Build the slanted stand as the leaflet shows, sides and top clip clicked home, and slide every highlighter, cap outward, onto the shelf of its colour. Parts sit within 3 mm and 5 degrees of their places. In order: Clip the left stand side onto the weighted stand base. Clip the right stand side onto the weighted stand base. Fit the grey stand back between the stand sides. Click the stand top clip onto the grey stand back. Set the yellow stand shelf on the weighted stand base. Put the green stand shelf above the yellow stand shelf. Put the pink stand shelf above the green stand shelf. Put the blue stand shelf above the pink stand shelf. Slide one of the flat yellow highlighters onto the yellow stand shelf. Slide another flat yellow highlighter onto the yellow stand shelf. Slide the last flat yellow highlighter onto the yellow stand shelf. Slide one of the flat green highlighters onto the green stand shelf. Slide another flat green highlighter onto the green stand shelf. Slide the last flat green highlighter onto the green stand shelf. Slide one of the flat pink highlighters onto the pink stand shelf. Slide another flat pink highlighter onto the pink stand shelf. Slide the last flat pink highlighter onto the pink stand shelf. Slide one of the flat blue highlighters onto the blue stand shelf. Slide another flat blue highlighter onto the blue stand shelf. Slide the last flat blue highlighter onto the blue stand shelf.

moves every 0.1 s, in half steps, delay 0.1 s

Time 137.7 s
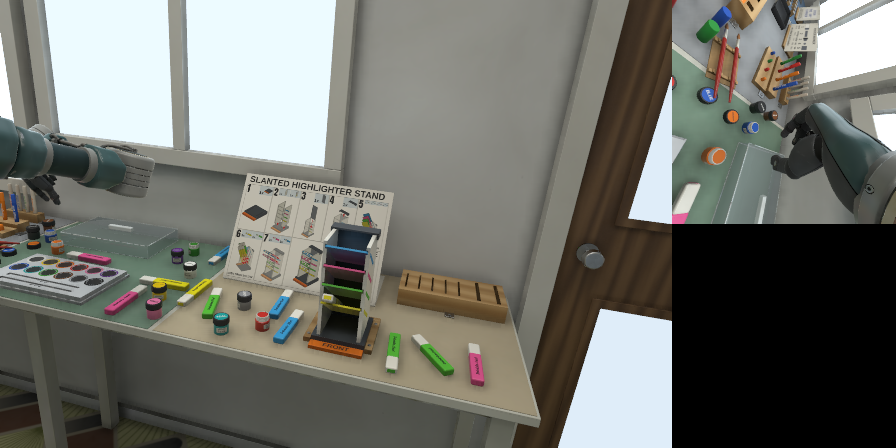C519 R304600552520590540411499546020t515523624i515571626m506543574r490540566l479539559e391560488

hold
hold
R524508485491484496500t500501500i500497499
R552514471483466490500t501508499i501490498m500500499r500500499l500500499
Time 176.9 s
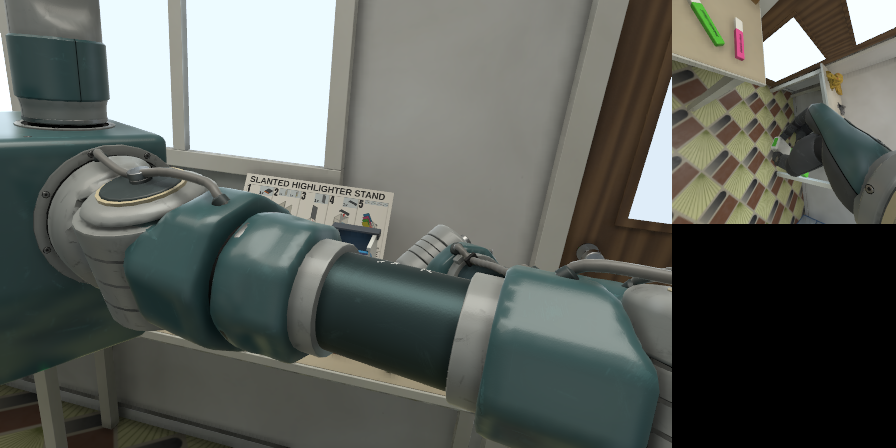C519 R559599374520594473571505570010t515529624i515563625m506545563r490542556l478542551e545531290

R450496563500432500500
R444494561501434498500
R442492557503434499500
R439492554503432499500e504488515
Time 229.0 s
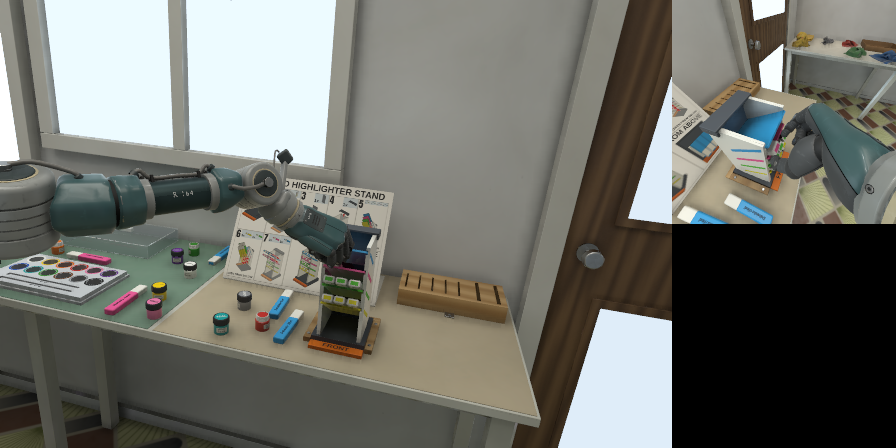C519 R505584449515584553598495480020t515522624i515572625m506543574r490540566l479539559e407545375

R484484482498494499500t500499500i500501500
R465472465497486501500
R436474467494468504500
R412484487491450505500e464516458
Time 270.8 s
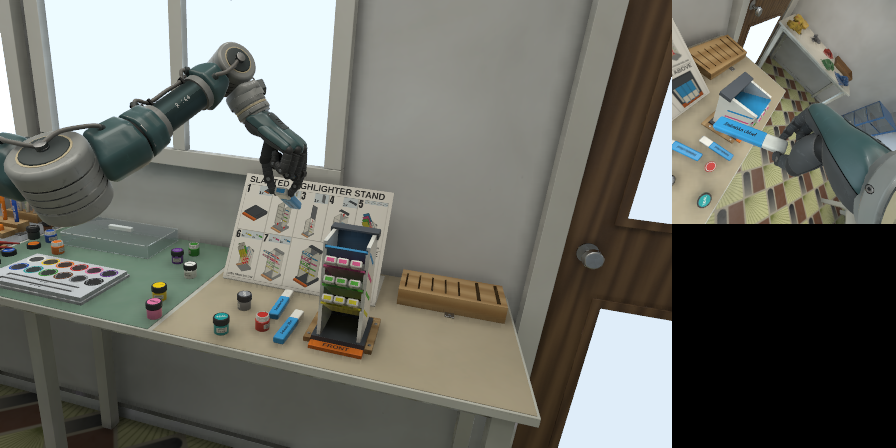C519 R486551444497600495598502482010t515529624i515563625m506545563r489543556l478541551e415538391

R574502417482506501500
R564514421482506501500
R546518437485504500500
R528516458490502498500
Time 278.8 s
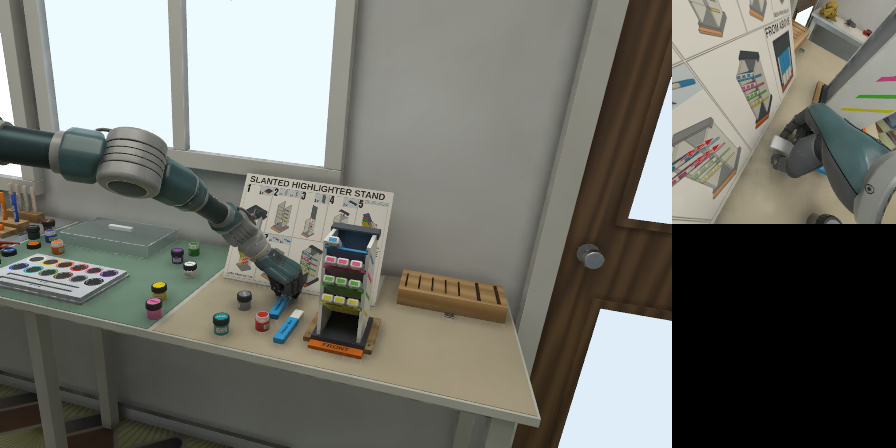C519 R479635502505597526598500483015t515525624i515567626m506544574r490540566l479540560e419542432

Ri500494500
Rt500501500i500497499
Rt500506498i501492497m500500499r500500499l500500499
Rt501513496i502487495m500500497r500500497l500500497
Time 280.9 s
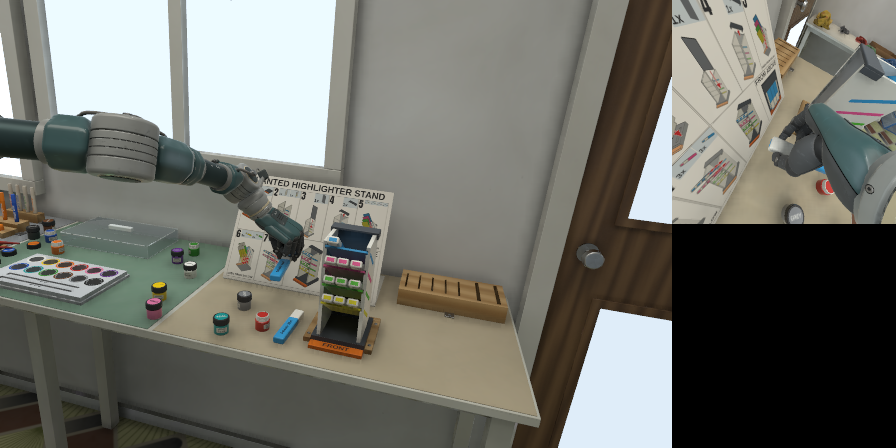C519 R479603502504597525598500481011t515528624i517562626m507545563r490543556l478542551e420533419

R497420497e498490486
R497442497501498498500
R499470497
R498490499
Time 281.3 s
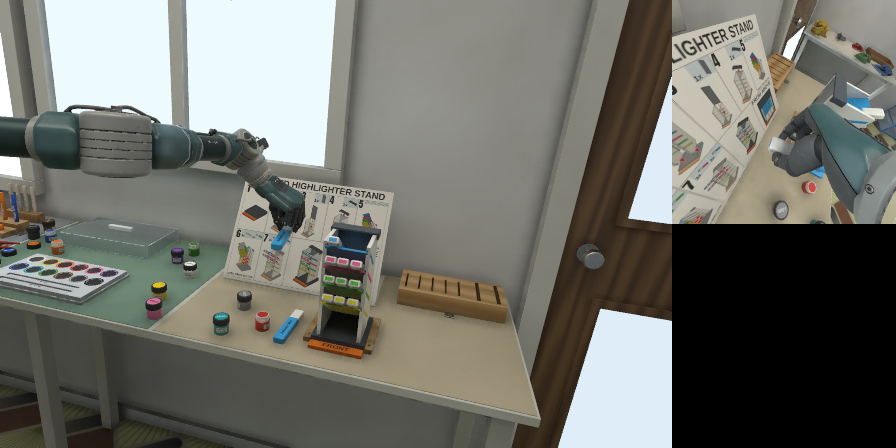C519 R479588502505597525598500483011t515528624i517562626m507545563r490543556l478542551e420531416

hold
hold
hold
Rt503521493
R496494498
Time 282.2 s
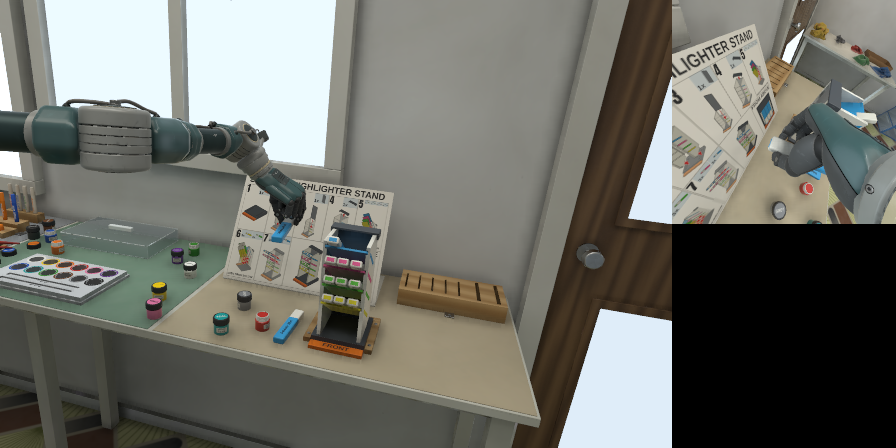C519 R479583502505597525599500483011t516528624i517562626m507545563r490543556l478542551e420526416

R496438498e501452503
R496442498e501452503
R498450499e500454504
R498456499e500456504
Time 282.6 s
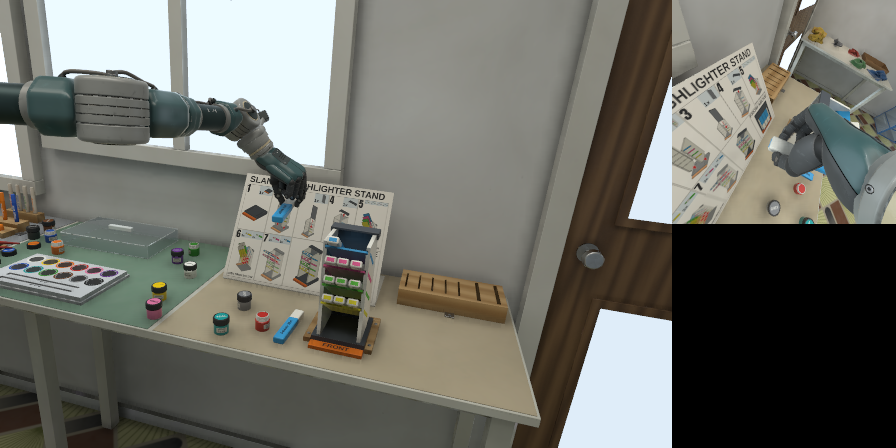C519 R479571502505597525598500483011t516528624i517562626m507545563r490543556l478542551e420515415

R496456498e501456503
R496454498e501456503
R496454498e501454503
R497460497e500454504
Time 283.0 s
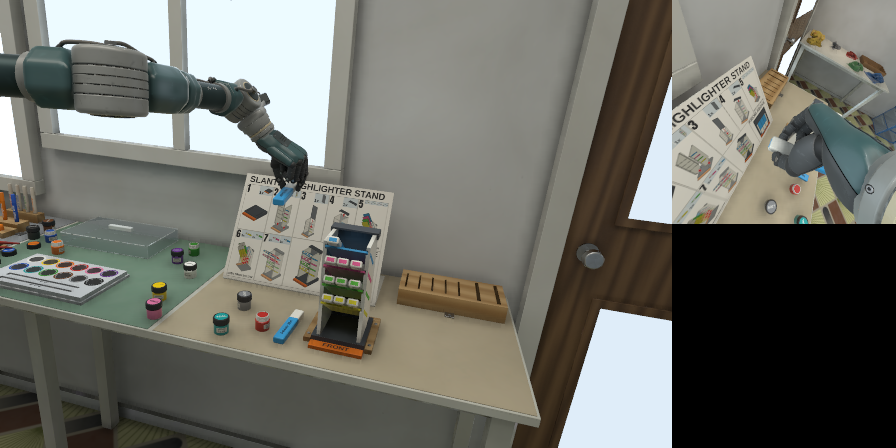C519 R479563502505597525599500483011t516528624i517562626m507545563r490543556l478542551e420508415

R496472498e500464504
Rt504520493
hold
hold
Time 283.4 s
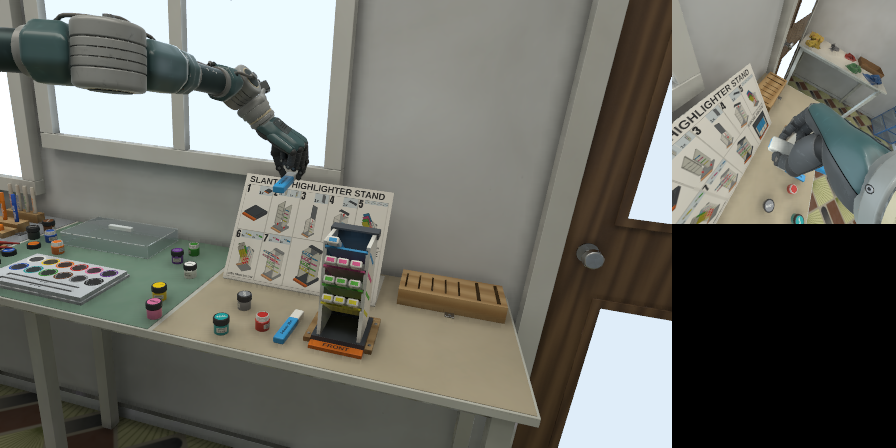C519 R479558502505597525599500483011t516528624i517562626m507545563r490543556l478542551e420501416

hold
hold
hold
B500498500
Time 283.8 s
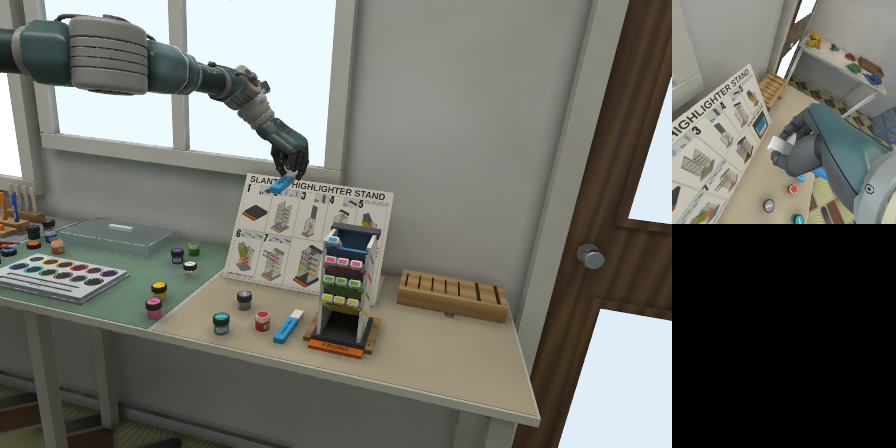C519 R479558502505597525599500483011t518528624i517562626m507545563r490543556l478542551e420501416

B499495500
Rt500520494 B498492500
B497489500
B497485500
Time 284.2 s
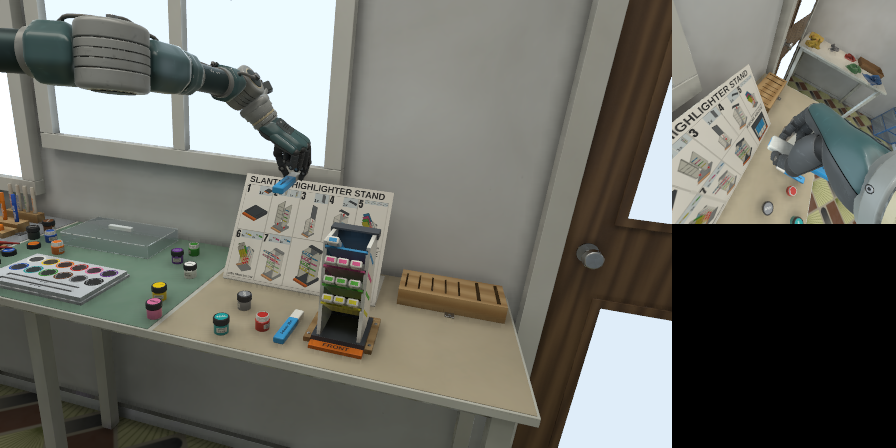C519 R481558501505597525599500483011t517528624i517562626m507545563r490543556l478542551e422501415

B496482500
B496479500
B495477499
B495474499
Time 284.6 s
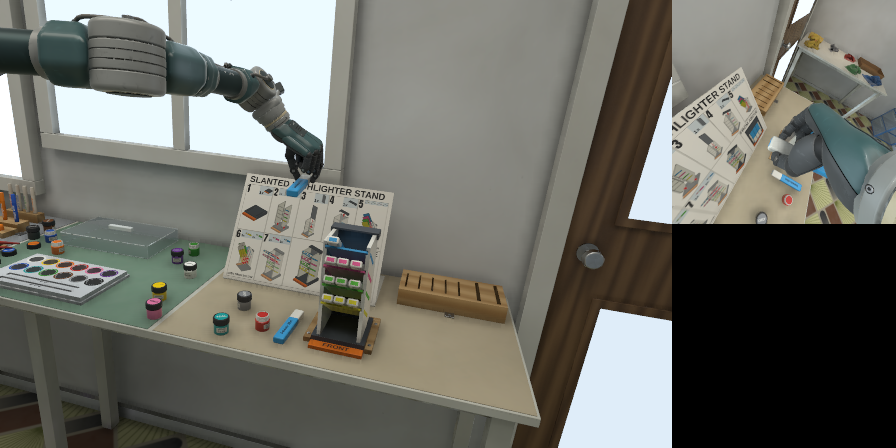C519 R489558497505597525598500483011t517528624i517562626m507545563r490543556l478542551e429501412

B494471500
B493469500
B493467500
B493464499
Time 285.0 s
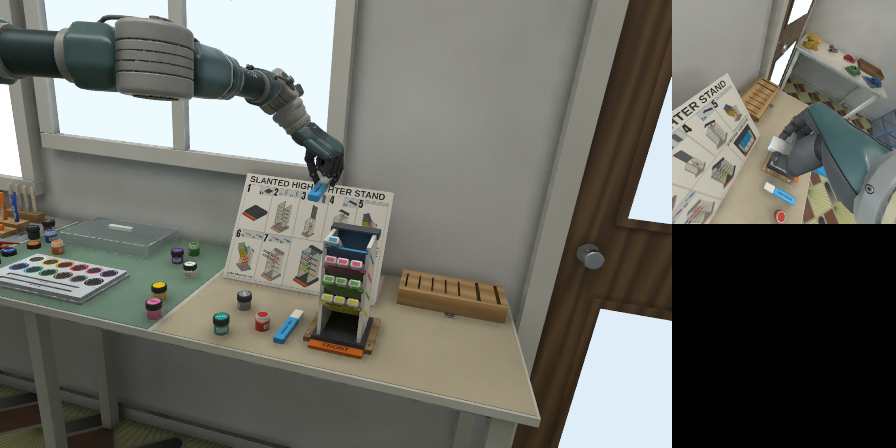C519 R501558492505597525598500483011t517528624i517562626m507545563r490543556l478542551e440501406

B492462500
B491460500
B491458500
B491457499
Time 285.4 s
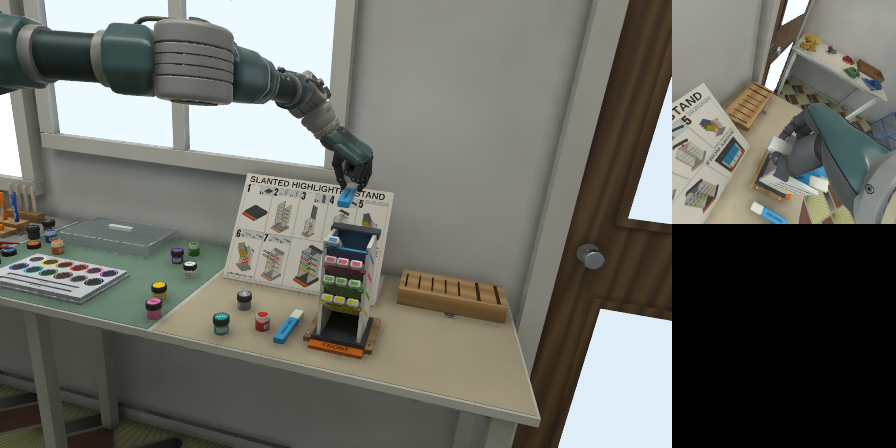C519 R518558483505597525598500483011t517528624i517562626m507545563r490543556l478542551e459501397

B491456499
B491454499
B490453500
B490453500
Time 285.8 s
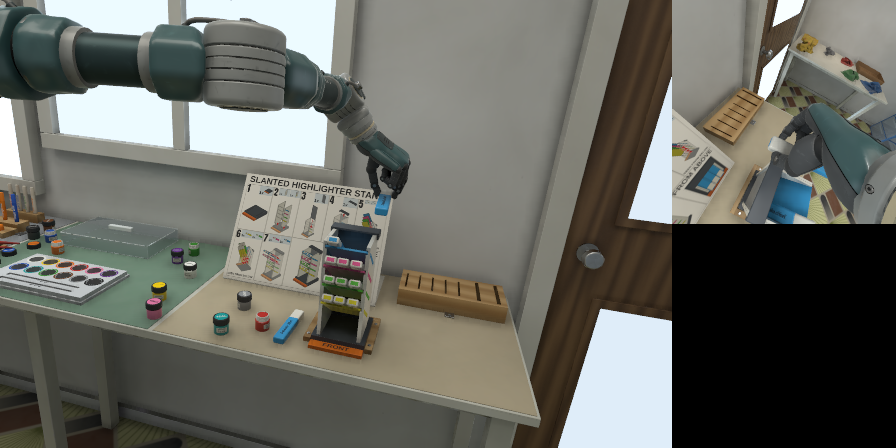C519 R534558475505597525598500482011t517528624i517562626m507545563r490543556l478542551e473501390

B490453500
B490453499
B490452499
B490452499
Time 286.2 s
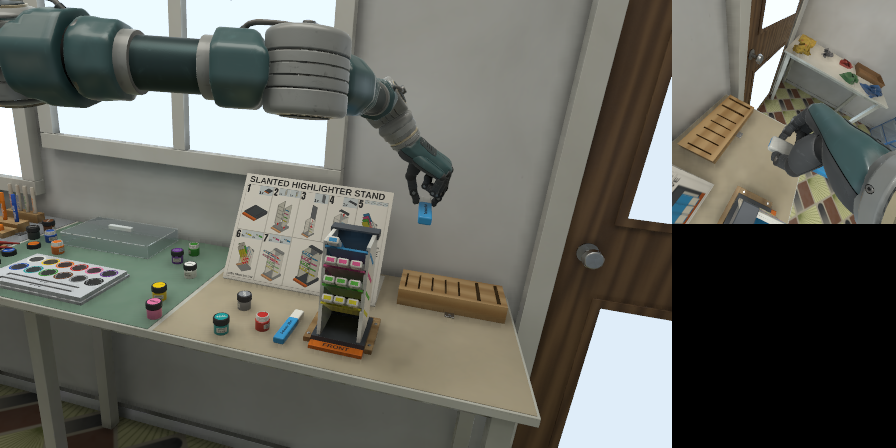C519 R553558466505597525598500482011t517528624i517562626m507545563r490543556l478542551e492501381

B490453500
B490454500
B490455500
B491456499
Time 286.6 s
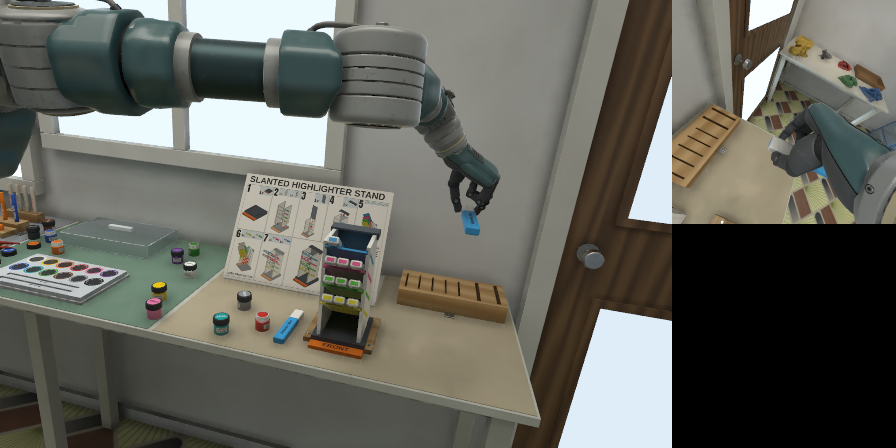C519 R575558456505597525598500482011t517528624i517562626m507545563r490543556l478542551e515501370

B491457499
B492459500
B492461500
B492463500
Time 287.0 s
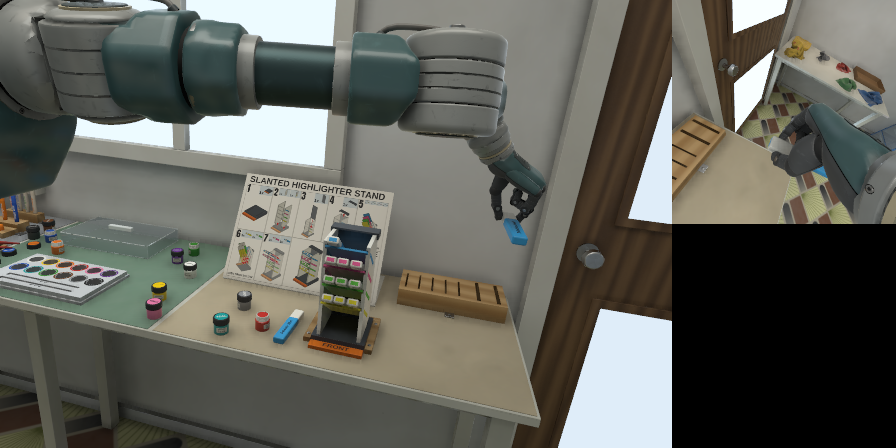C519 R591558448505597525598500482011t517528624i517562626m507545563r490543556l478542551e532501362

B492464499
B493466500
B494469500
B494472500
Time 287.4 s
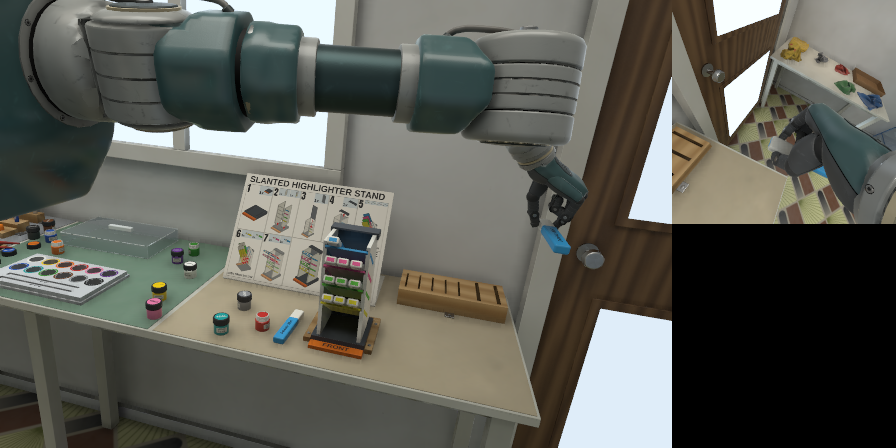C519 R603558441505597525598500482011t517528624i517562626m507545563r490543556l478542551e542501356

B495475499
B495478500
B496480500
B496483500
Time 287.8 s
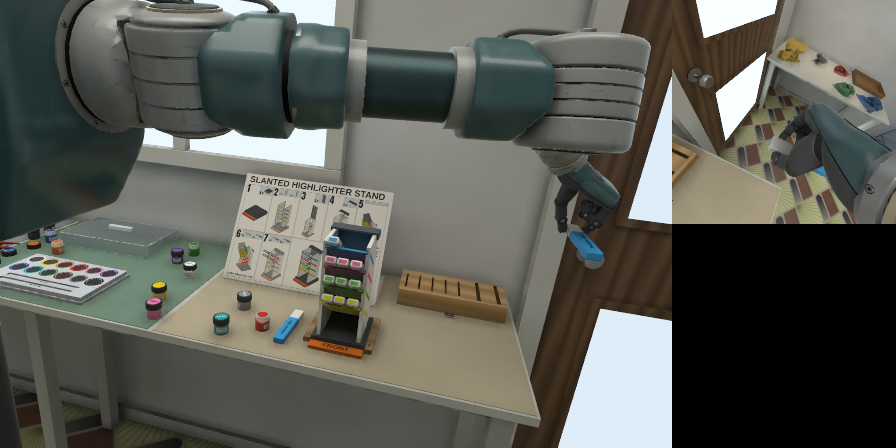C519 R613558437505597525598500482011t517528624i517562626m507545563r490543556l478542551e552501351

B497486499
B498490500
B499493500
B499496500
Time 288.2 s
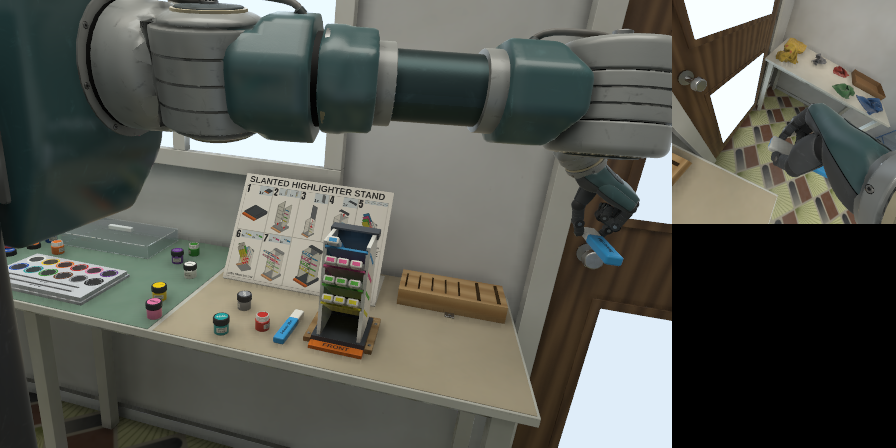C519 R619558434505597525598500482011t517528624i517562626m507545563r490543556l478542551e559501348

hold
hold
hold
hold
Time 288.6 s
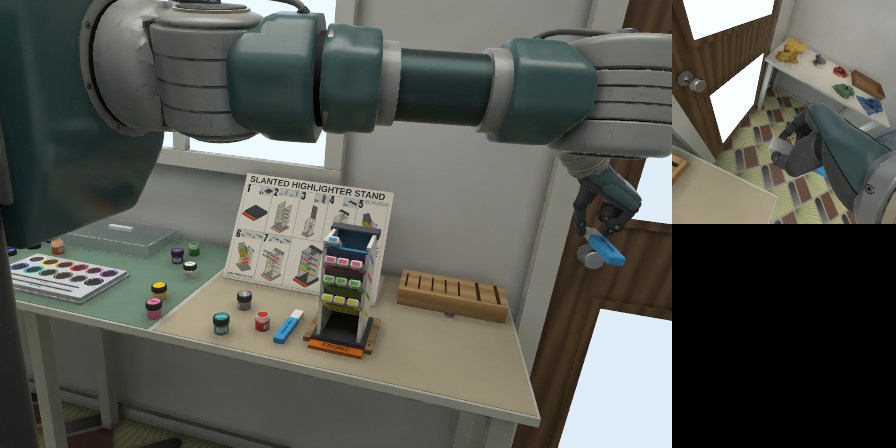C519 R619558434505597525598500482011t517528624i517562626m507545563r490543556l478542551e559501348

R476492496499480506500
R451486491497460512500
R435482488496448514500
R426480489496442514500
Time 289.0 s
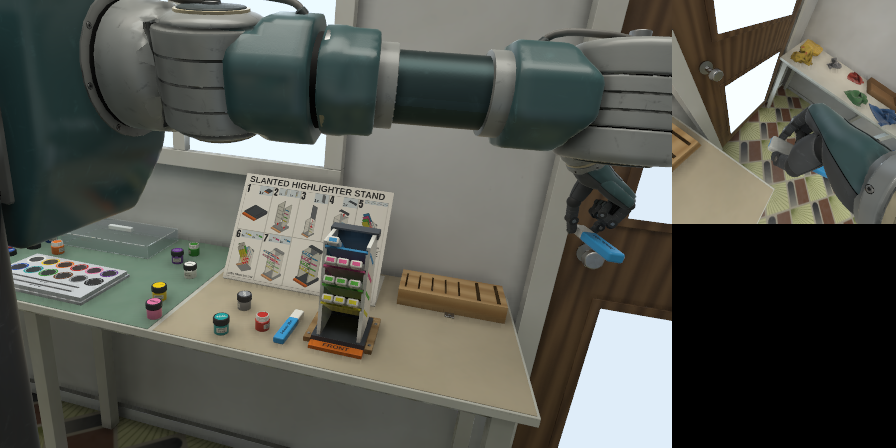C519 R610556432492597523600506506011t517528624i517562626m507545563r490543556l478542551e558502340

R419482490494440513500
R416482491493438510500
R416486491494436508500
R415488488495436506500
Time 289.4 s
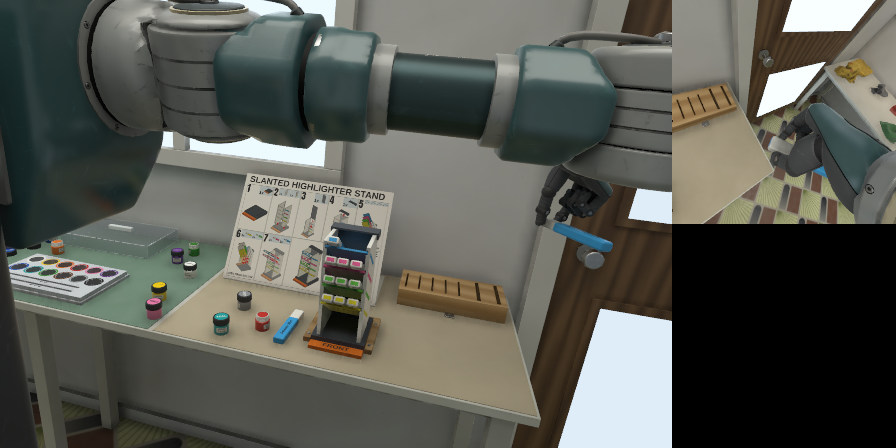C519 R595552430478597513589514543011t517528624i517562626m507545563r490543556l478542551e557503333

R414492488493438506500
R413494489493438506500
R412496491495438506500
R414500492496438505500
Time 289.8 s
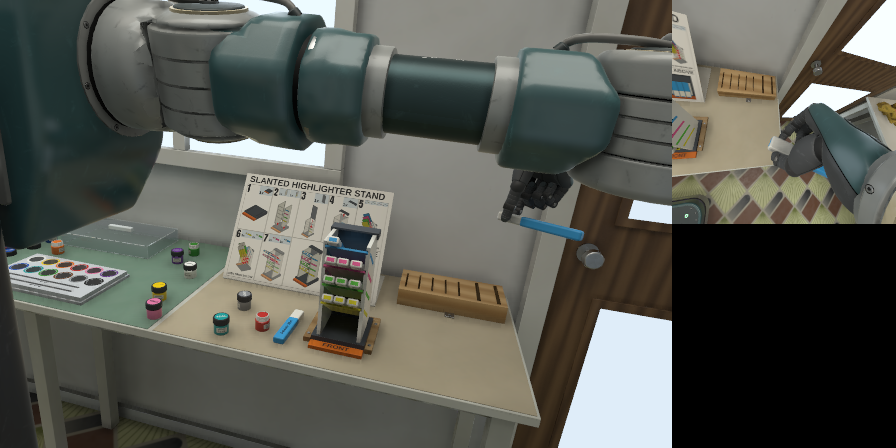C519 R574551427471596494555521581011t517528624i517562626m507545563r490543556l478542551e556504328

R415502490498436505500
R415504490498436505500
R415506490498438505500
R416506493499438508500
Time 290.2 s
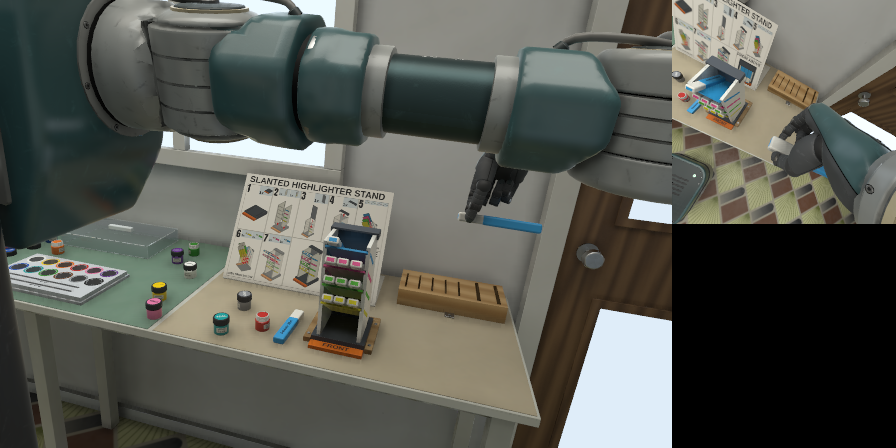C519 R556552425474594479511525596011t517528624i517562626m507545563r490543556l478542551e556504329

R416508493500438509500
R418510492502438510500
R419512490502438510500
R421514491502438510500
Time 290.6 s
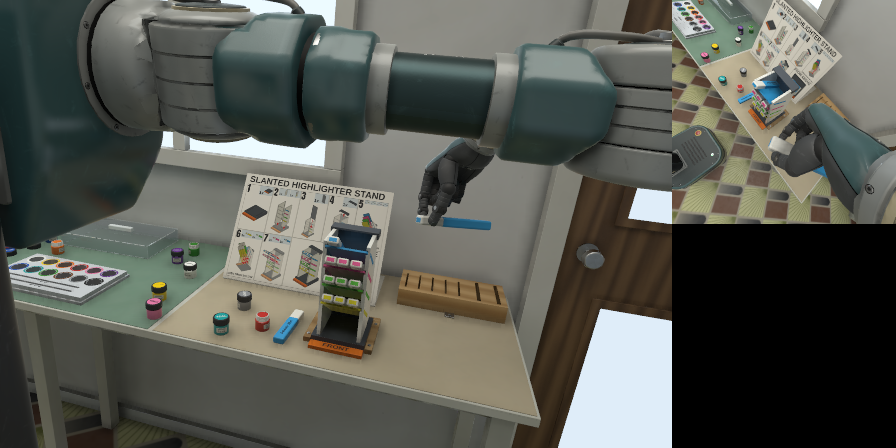C519 R541554423479593470470523593011t517528624i517562626m507545563r490543556l478542551e557503333

R421516491503440512500
R423518492504440515500
R423520492504440515500
R424522492506440516500
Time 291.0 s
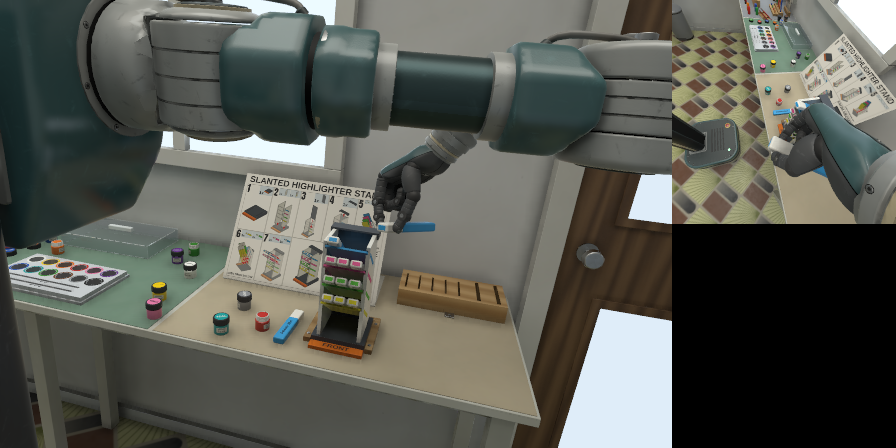C519 R523559421486592463426515566011t517528624i517562626m507545563r490543556l478542551e559503344

R424524492506442516500
R427524491505444518500
R440522493504454515500
R456518496502466510500
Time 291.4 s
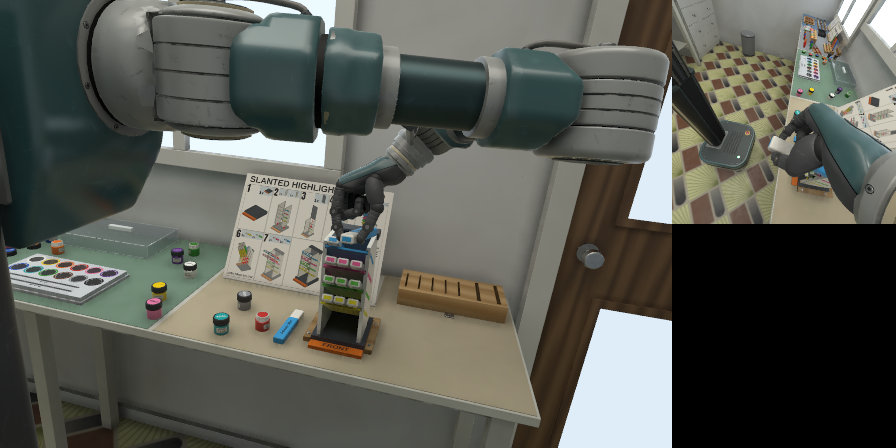C519 R510563419490592462406504535011t517528624i517562626m507545563r490543556l478542551e559503353

R474510495502480505500
R488502497
Re500474509
Re500474509
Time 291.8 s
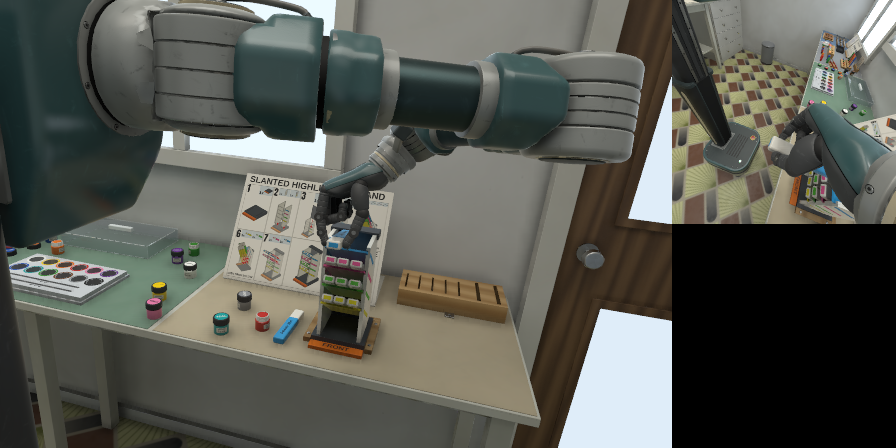C519 R505565419491592461403500523011t517528624i517562626m507545563r490543556l478542551e559504359

R498500499500500500500
hold
R497498501497500501500
R499486508480500504500
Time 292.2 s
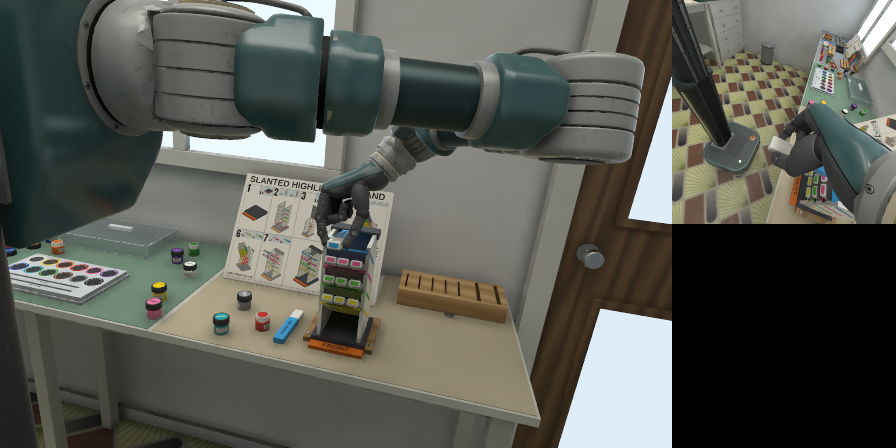C519 R505565419490591461403500523011t517528624i517562626m507545563r490543556l478542551e559505360

R503476519463500510500
R503474528456498511500
R502476529456498511500
R504484530460500511500
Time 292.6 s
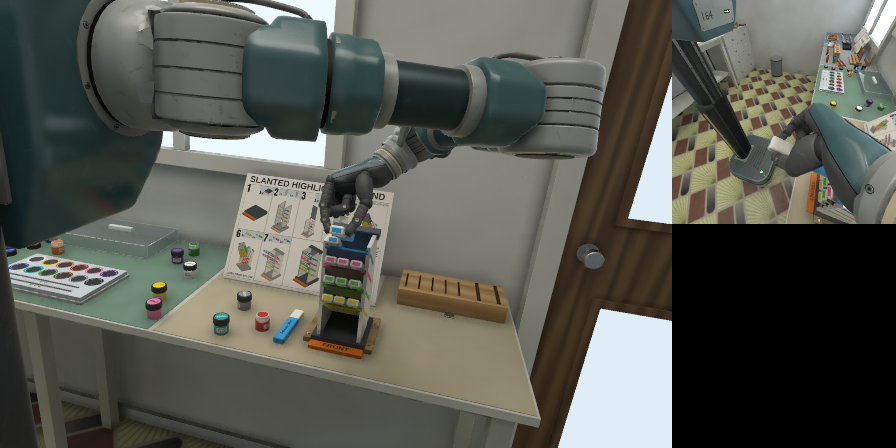C519 R506560423485575435403499522011t517528624i517562626m507545563r490543556l478542551e556506375

R505496533468500508500
R505514537483500503500e477510562
R505528544
R506536546
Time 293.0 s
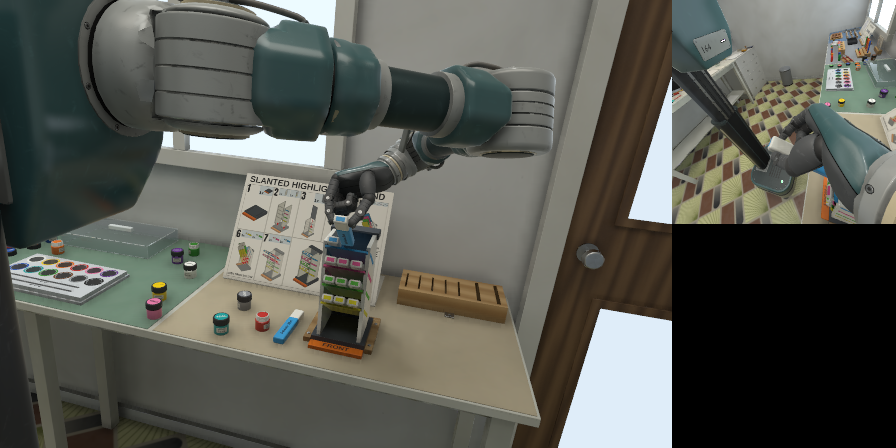C519 R508561430482563425403499523011t517528624i517562626m507545563r490543556l478542551e553508385

R506540546
R504540545
R503538543
R500534539
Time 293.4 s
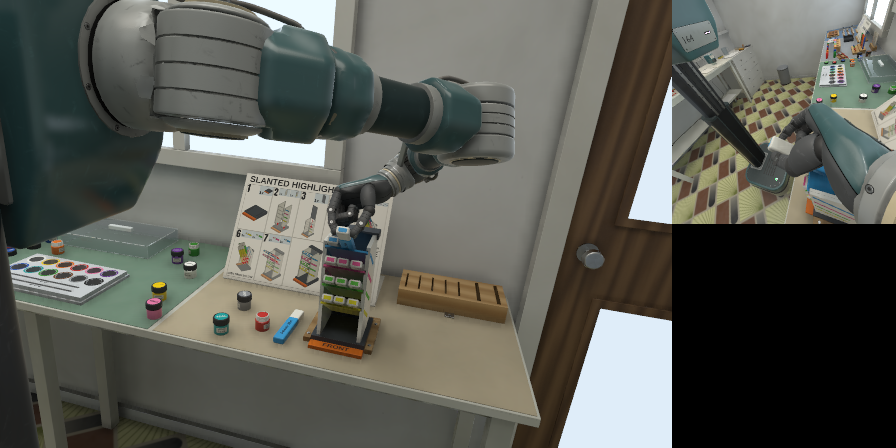C519 R510571442482564425403499523011t517528624i517562626m507545563r490543556l478542551e545514399

R499528532t502516496i502484495
R498516519t500505499i500495499
Rt500499500i500501500
Ri500502500
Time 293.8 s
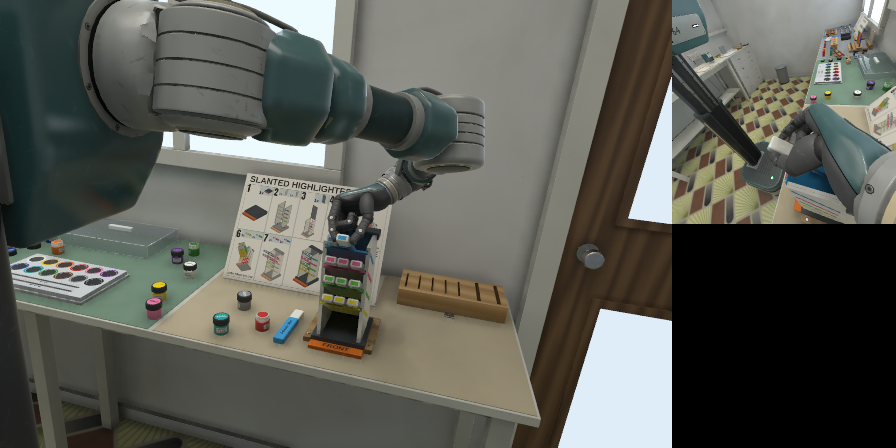C519 R510575447482564425403499523013t517527624i516563626m507545563r490543556l478542551e540517404

Rt499499500i500502500
Rt500498500i500502500
R496498498t499495500i500506500m500499502r500499501l500499501
Rt499495500i499506500m500499505r500499502
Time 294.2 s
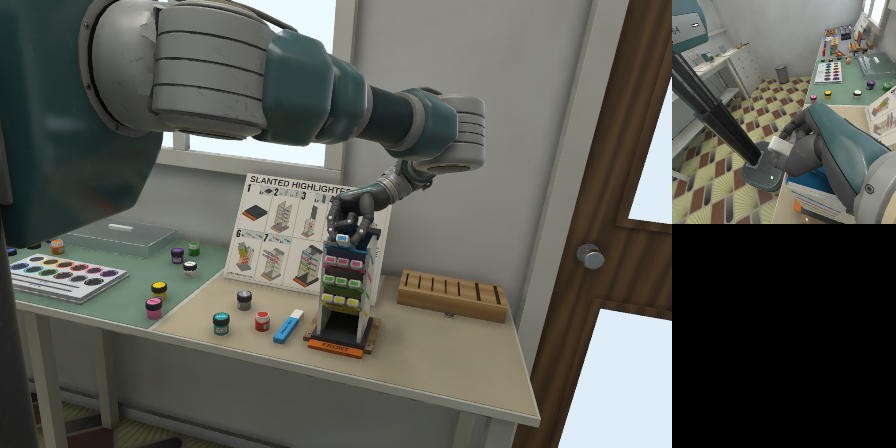C519 R510575447482564425403499523017t517524624i516566626m507545563r490543556l478541551e541517404

Rt499498500m500500506r500498506l501498505
Rm500500506r500499504l501499504
Rt499501500m500500506r500497504
Rm500499505r500498503l501499503
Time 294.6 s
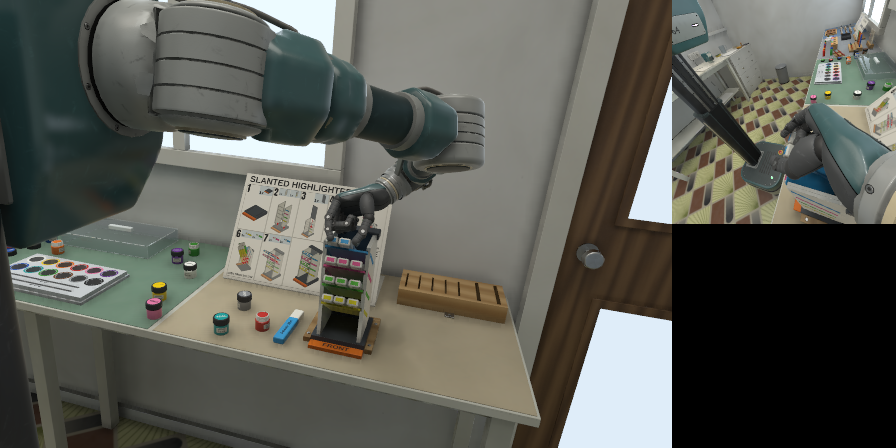C519 R510575447482564425403499523021t516522624i516571626m507544571r490541561l479540555e541517404

Rm499500502r500499503
Rm499500501r500500502l500499503
Rm500500501r500500502
Rr500501502
Rl500501501
hold
R498500499
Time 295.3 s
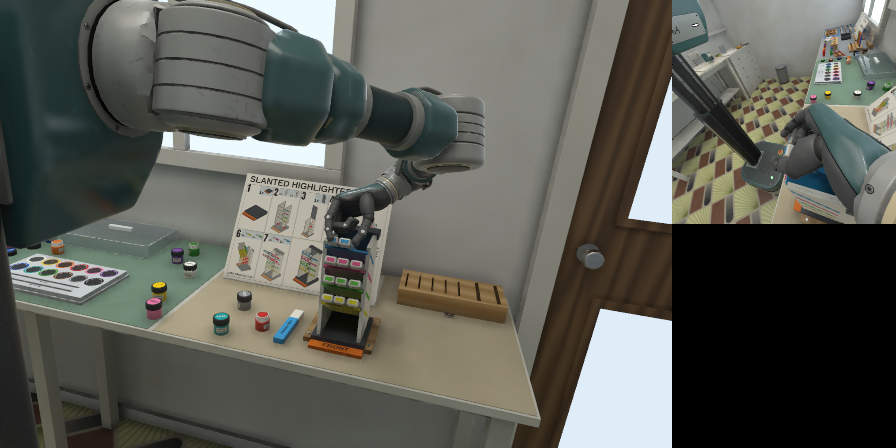C519 R510575447482564425403499523020t515522624i516571626m507544574r490540566l478539559e541517404

hold
hold
hold
R492482474499504497500t500502500i500496499e521482479
R483464455499510493500t500507499i500491498m500500499r500500499l501500499
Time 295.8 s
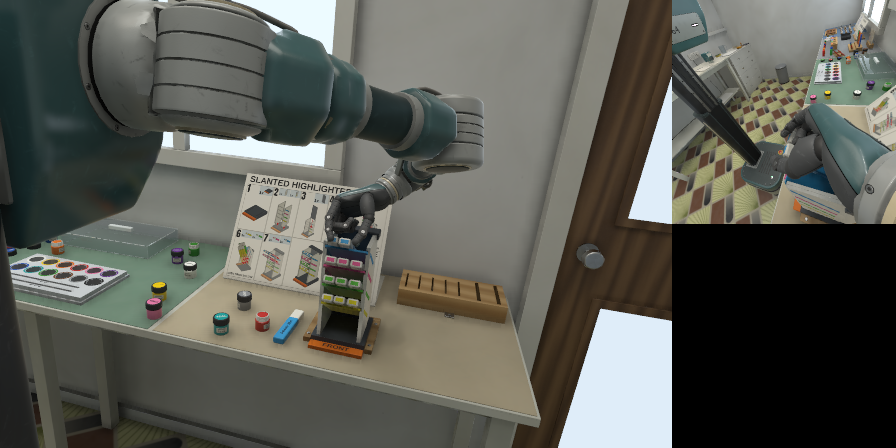C519 R510575447482564425403500523020t515522624i516571626m507544574r490540566l478539559e542516402

R475460458500528485500t500502500i500497499m499500500r499500500l501500500
R466466474499548478500i500502500
R461474489497556472500m500500501r500500501l500500501
R459482499497556472500i499503501e529468436
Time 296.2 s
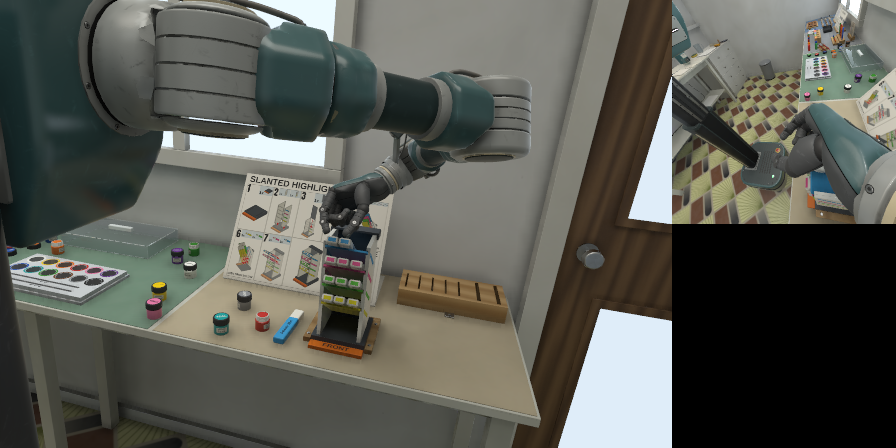C519 R505568440475566429410510541015t515526624i516567625m506544574r490540566l479539559e551509389

R456490506497556472500t500499500e521466448
R457494509498556471500
R458498512496556470500
R456502515496556470500
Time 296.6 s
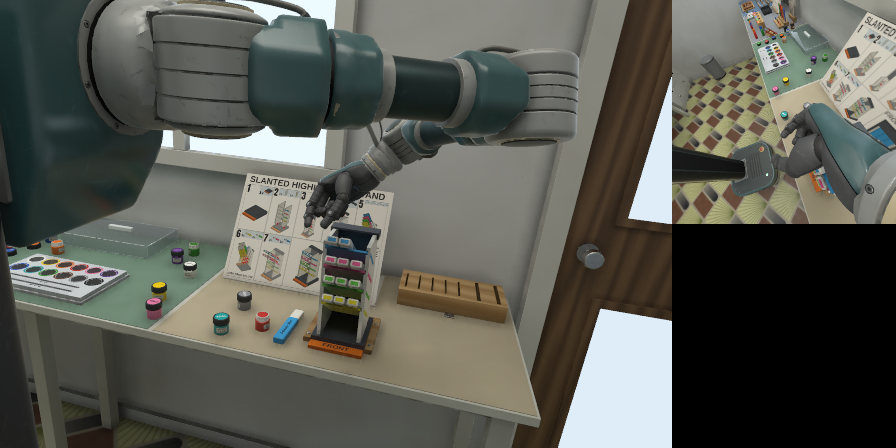C519 R495566442462572443442530576018t515524624i515570626m506544574r490540566l479539560e556501376

R454508519496556470500
R454512523496556470500e489462524
R455518526493556471500
R459522528493556471500
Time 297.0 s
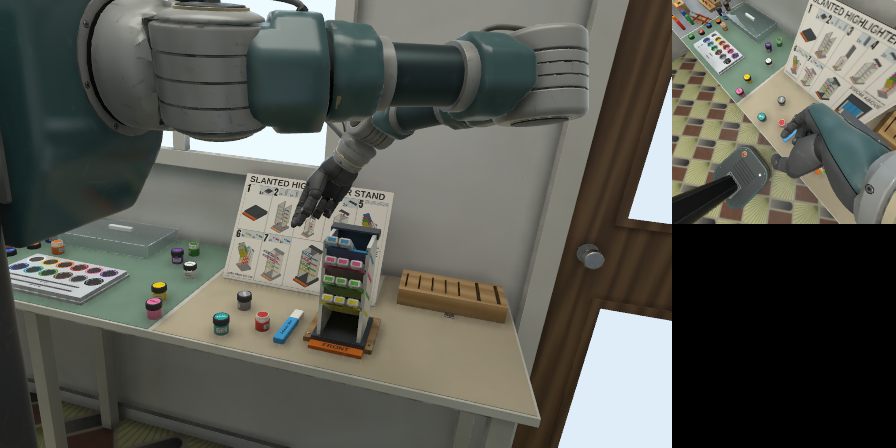C519 R486568447459580457485541590018t515524624i515570626m506544574r490540566l479539560e554493381

R463528529493556471500
R466534533493556471500
R467540534493558473500
R471542535493558473500
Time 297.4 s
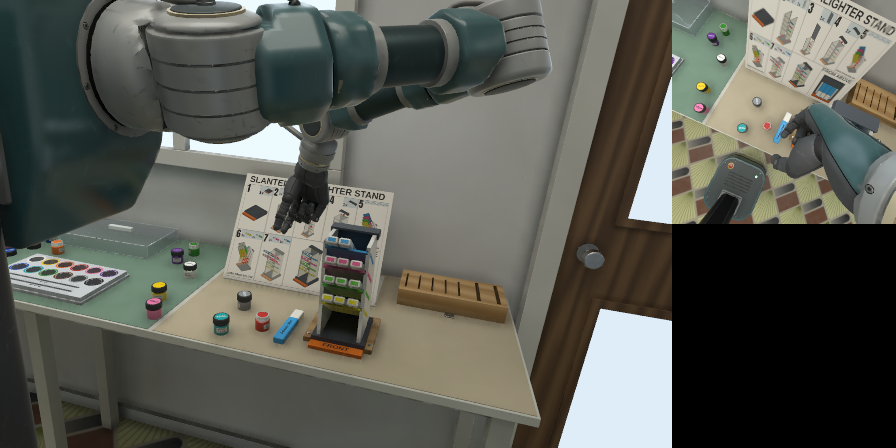C519 R478575454462587469531544584018t515524624i515570626m506544574r490540566l479539560e544488398

R476546533493558473500
R481550533494558473500e424512587
R485556533494558475500e423520579
R491558531494558475500
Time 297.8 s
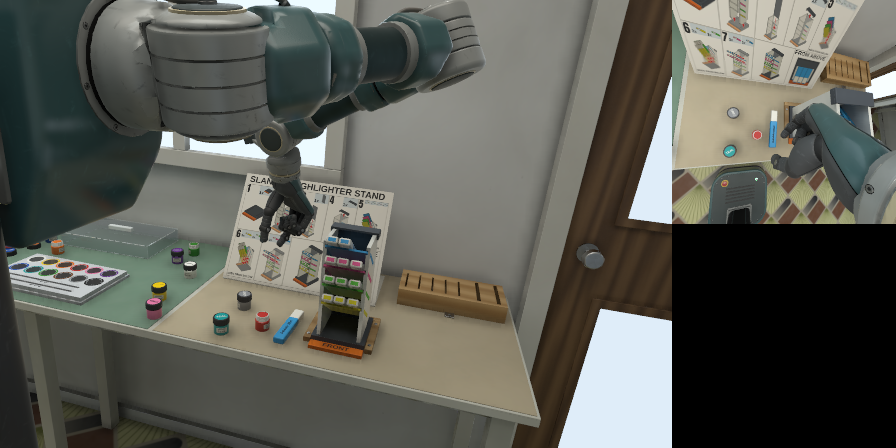C519 R474586462469593479570537561018t515524624i515570626m506544574r490540566l479539560e529490416

R498560530495560476500
R503562528497560477500
R509562524498558475500
R513564519498556475500e446578528
